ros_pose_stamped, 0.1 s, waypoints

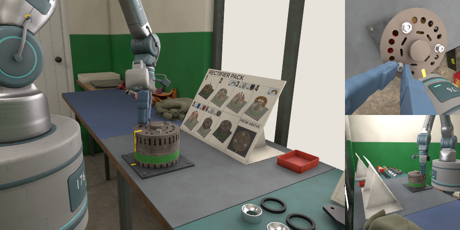R 325 243 134, -6 -25 -97, -24 -94 26, 12. Camera 328 -631 399, 10 96 -27, 99 -11 0
pose: {position: {x: 0.3245, y: 0.2435, z: 0.1343}, orientation: {x: 0.984, y: -0.125, z: -0.015, w: 0.129}}
gripper: {position: 0.0118}

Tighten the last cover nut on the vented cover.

pose: {position: {x: 0.3247, y: 0.2455, z: 0.1343}, orientation: {x: 0.970, y: -0.204, z: -0.027, w: 0.128}}
gripper: {position: 0.0083}
